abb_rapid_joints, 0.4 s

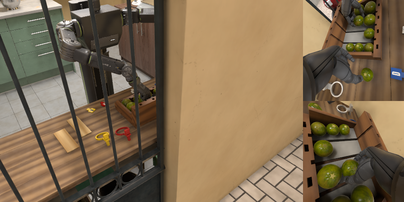R joints 93 22 -115 82 82 -40 27, 581 -32 65, -11 -9 -99, 76 63 -14, 30, tips 13 10 105, 13 68 106, 5 36 59, -8 34 53, -17 33 48. L joints 97 48 -112 95 97 -49 -4, 537 190 102, -17 14 -98, -65 73 22, 29, tips 13 -10 105, 13 -67 105, 6 -36 62, -8 -34 55, -18 -33 50. Torso joints 685. Base. Camera 1519 -639 841, -67 47 -57, 59 80 -3
T_ROB_R: MoveAbsJ [92.8,22.1,-114.9,82.1,82.4,-40.0,27.0], vmax, fine, tool0;
T_ROB_R: g_MoveTo 29.8;
T_ROB_R: Set_thumb [13.0,10.1,104.6];
T_ROB_R: Set_index [12.9,68.5,105.6];
T_ROB_R: Set_middle [5.3,36.4,59.4];
T_ROB_R: Set_ring [-8.0,33.7,53.1];
T_ROB_R: Set_little [-17.4,33.1,47.9];
T_ROB_L: MoveAbsJ [97.1,48.3,-112.1,95.1,97.1,-48.6,-4.2], vmax, fine, tool0;
T_ROB_L: g_MoveTo 29.4;
T_ROB_L: Set_thumb [12.6,-9.7,104.6];
T_ROB_L: Set_index [12.9,-67.0,105.3];
T_ROB_L: Set_middle [5.5,-36.4,62.1];
T_ROB_L: Set_ring [-8.2,-33.6,55.3];
T_ROB_L: Set_little [-17.9,-32.8,49.8];
Set_torso [684.5];
Set_base [0.0,0.0,0.0];

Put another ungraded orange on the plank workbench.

T_ROB_R: MoveAbsJ [99.7,30.8,-113.8,91.3,88.6,-44.1,21.4], vmax, fine, tool0;
T_ROB_R: g_MoveTo 14.3;
T_ROB_R: Set_thumb [13.6,22.9,102.6];
T_ROB_R: Set_index [13.9,56.4,103.7];
T_ROB_R: Set_middle [5.3,36.4,56.8];
T_ROB_R: Set_ring [-8.0,33.7,51.1];
T_ROB_R: Set_little [-17.2,33.1,45.3];
T_ROB_L: MoveAbsJ [100.4,33.9,-114.0,89.8,87.2,-48.8,11.6], vmax, fine, tool0;
T_ROB_L: g_MoveTo 30.8;
T_ROB_L: Set_thumb [12.6,-10.0,104.6];
T_ROB_L: Set_index [13.0,-68.7,105.3];
T_ROB_L: Set_middle [6.0,-36.4,62.4];
T_ROB_L: Set_ring [-8.2,-33.7,54.9];
T_ROB_L: Set_little [-17.8,-32.9,49.7];
Set_base [0.1,0.1,0.0];
